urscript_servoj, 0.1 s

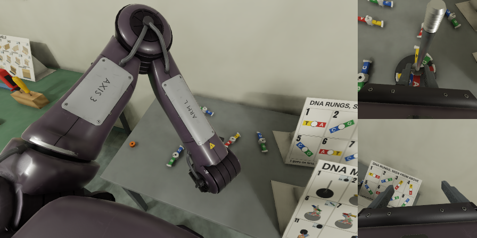R joints 35 108 -42 66 3 58 -105, 509 -668 456, 91 36 -20, 41 -80 43, 110. L joints 114 2 -126 127 -65 -37 26, 417 20 101, 64 -8 -77, -12 -99 0, 27. Torso joints 689. Base. Head 26 47. Camera 126 31 620, 61 30 -73, 44 -90 0
servoj([0.6171, 1.8903, -0.7394, 1.1443, 0.0510, 1.0152, -1.8240]) # right
rq_move(0) # right
servoj([1.9934, 0.0410, -2.1952, 2.2217, -1.1292, -0.6403, 0.4508]) # left
rq_move(193) # left
set_torso([0.689])
set_base([0.000, 0.000, 0.0000])
set_head([0.4555, 0.8200])

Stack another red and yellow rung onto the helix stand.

servoj([1.9894, 0.0387, -2.1989, 2.2219, -1.1288, -0.6461, 0.4534]) # left
rq_move(255) # left
set_base([0.000, 0.000, 0.0001])
set_head([0.4544, 0.8199])
